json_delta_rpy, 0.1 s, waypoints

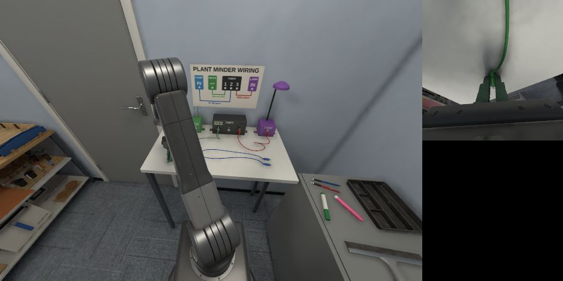R 468 242 895, -30 21 -93, -56 -83 -1, 9. Base. Head 1 41. Camera -84 3 1505, 76 1 -65, 2 -100 0

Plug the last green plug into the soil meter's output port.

{"arm": {"position": {"x": 7.2, "y": -5.2, "z": 15.8}, "rotation": {"roll": -0.1, "pitch": 0.1, "yaw": -9.8}, "grip": 0.00}, "base": {"forward": 0.0, "left": -0.5, "turn_left": 0.0}, "head": {"pan": -0.2, "tilt": 0.0}}
